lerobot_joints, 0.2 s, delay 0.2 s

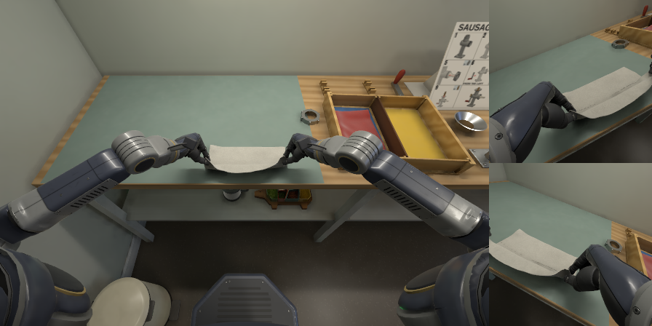R joints 66 61 -95 113 48 -54 53, 473 -125 922, 0 39 -92, 100 8 3, 0, tips 15 42 124, 17 51 125, 6 45 63, -10 43 56, -22 42 51. L joints 64 63 -96 114 46 -54 58, 472 115 923, 0 -39 -92, -100 8 -3, 0, tips 15 -42 125, 17 -50 125, 6 -45 63, -10 -43 56, -22 -42 51. Torso joints 582. Base. Head 0 55. Camera 106 0 1433, 57 0 -82, 0 -100 0
{"right_j1.pos": 65.8, "right_j2.pos": 61.2, "right_j3.pos": -95.3, "right_j4.pos": 113.1, "right_j5.pos": 48.0, "right_j6.pos": -54.0, "right_j7.pos": 53.4, "right_grip.pos": 0, "right_thumb_x.pos": 14.8, "right_thumb_y.pos": 42.4, "right_thumb_z.pos": 124.3, "right_index_x.pos": 16.7, "right_index_y.pos": 50.8, "right_index_z.pos": 125.4, "right_middle_x.pos": 6.2, "right_middle_y.pos": 44.7, "right_middle_z.pos": 63.0, "right_ring_x.pos": -10.1, "right_ring_y.pos": 42.7, "right_ring_z.pos": 55.8, "right_little_x.pos": -21.8, "right_little_y.pos": 41.8, "right_little_z.pos": 50.7, "left_j1.pos": 63.6, "left_j2.pos": 63.2, "left_j3.pos": -96.3, "left_j4.pos": 113.6, "left_j5.pos": 46.3, "left_j6.pos": -53.7, "left_j7.pos": 58.0, "left_grip.pos": 0, "left_thumb_x.pos": 14.6, "left_thumb_y.pos": -41.5, "left_thumb_z.pos": 124.5, "left_index_x.pos": 16.8, "left_index_y.pos": -50.2, "left_index_z.pos": 125.3, "left_middle_x.pos": 6.4, "left_middle_y.pos": -44.8, "left_middle_z.pos": 62.8, "left_ring_x.pos": -10.3, "left_ring_y.pos": -43.3, "left_ring_z.pos": 56.0, "left_little_x.pos": -21.8, "left_little_y.pos": -41.5, "left_little_z.pos": 51.2, "t1.pos": 582.2, "forward.pos": 0.0, "left.pos": 0.0, "turn_left.pos": 0.0, "pan.pos": 0.0, "tilt.pos": 54.9}

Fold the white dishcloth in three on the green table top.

{"right_j1.pos": 57.5, "right_j2.pos": 64.7, "right_j3.pos": -88.6, "right_j4.pos": 104.4, "right_j5.pos": 59.2, "right_j6.pos": -62.0, "right_j7.pos": 56.3, "right_grip.pos": 0, "right_thumb_x.pos": 19.1, "right_thumb_y.pos": 74.5, "right_thumb_z.pos": 107.0, "right_index_x.pos": 23.3, "right_index_y.pos": 19.2, "right_index_z.pos": 107.2, "right_middle_x.pos": 6.2, "right_middle_y.pos": 44.6, "right_middle_z.pos": 62.7, "right_ring_x.pos": -10.3, "right_ring_y.pos": 42.9, "right_ring_z.pos": 55.5, "right_little_x.pos": -21.4, "right_little_y.pos": 41.8, "right_little_z.pos": 50.7, "left_j1.pos": 55.6, "left_j2.pos": 66.3, "left_j3.pos": -89.9, "left_j4.pos": 104.9, "left_j5.pos": 57.8, "left_j6.pos": -60.8, "left_j7.pos": 60.1, "left_grip.pos": 0, "left_thumb_x.pos": 19.4, "left_thumb_y.pos": -74.8, "left_thumb_z.pos": 107.3, "left_index_x.pos": 23.5, "left_index_y.pos": -19.5, "left_index_z.pos": 107.6, "left_middle_x.pos": 6.4, "left_middle_y.pos": -44.8, "left_middle_z.pos": 62.7, "left_ring_x.pos": -10.8, "left_ring_y.pos": -43.7, "left_ring_z.pos": 55.4, "left_little_x.pos": -21.0, "left_little_y.pos": -40.6, "left_little_z.pos": 51.8, "t1.pos": 582.2, "forward.pos": -0.1, "left.pos": 0.1, "turn_left.pos": 0.0, "pan.pos": 0.0, "tilt.pos": 54.9}
